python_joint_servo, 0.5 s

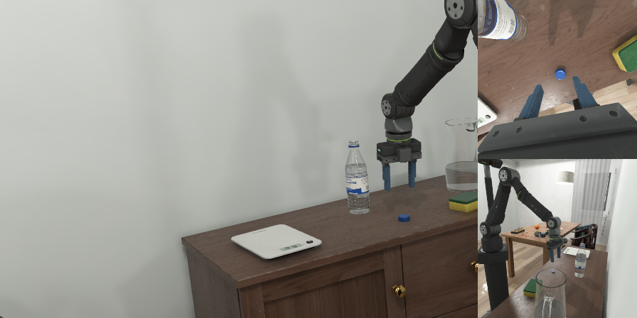R joints -45 37 88 0 50 -168, 420 395 902, 8 7 -99, 55 -84 -1, 60. Camera -1491 32 1421, 90 39 -20, 37 -92 -12
arm.servo_j([-0.781, 0.640, 1.530, -0.007, 0.870, -2.937])
arm.gripper.move(0.060)

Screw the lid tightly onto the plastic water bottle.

arm.servo_j([-0.772, 0.735, 1.511, 0.007, 0.890, -2.936])
